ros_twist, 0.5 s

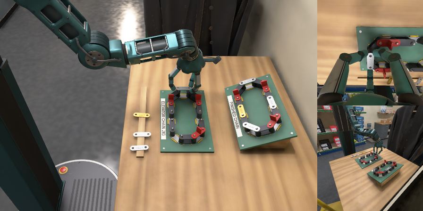R 556 109 61, 3 0 -100, -53 -85 -2, 43, tips 0 -15 153, 14 8 154, -51 29 153. Base. Camera 398 -681 752, 4 71 -70, 100 -5 1

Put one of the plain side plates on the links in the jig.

twist: {linear: {x: 0.003, y: 0.005, z: -0.006}, angular: {x: 0.00, y: 0.00, z: -0.02}}
gripper: {position: 0.028}
thumb: {thumb_x: 0.000, thumb_y: 0.000, thumb_z: 0.000}
index: {index_x: 0.000, index_y: 0.000, index_z: 0.000}
middle: {middle_x: 0.000, middle_y: 0.000, middle_z: 0.000}
cmd_vel: {linear: {x: 0.000, y: 0.000}, angular: {z: 0.000}}
